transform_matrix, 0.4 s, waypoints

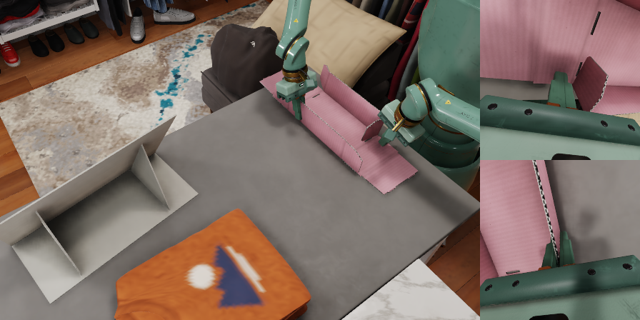R 563 -183 25, 0 31 -95, 100 0 0, 2. L 444 36 33, 0 -26 -97, 0 -97 26, 0. Base. Camera 1216 447 925, -36 -51 -78, -82 57 0
right matrix: 0.001 1.000 -0.001 0.563 0.952 -0.001 0.306 -0.183 0.306 -0.002 -0.952 0.025; gripper: 0.002
left matrix: 1.000 -0.005 0.002 0.444 -0.004 -0.967 -0.256 0.036 0.003 0.256 -0.967 0.033; gripper: 0.000
base: 0.000 0.000 0.000

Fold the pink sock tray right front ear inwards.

right matrix: 0.001 1.000 0.000 0.563 0.951 -0.001 0.309 -0.183 0.309 0.000 -0.951 0.025; gripper: 0.000
left matrix: 1.000 -0.005 0.002 0.495 -0.004 -0.967 -0.255 0.073 0.003 0.255 -0.967 0.033
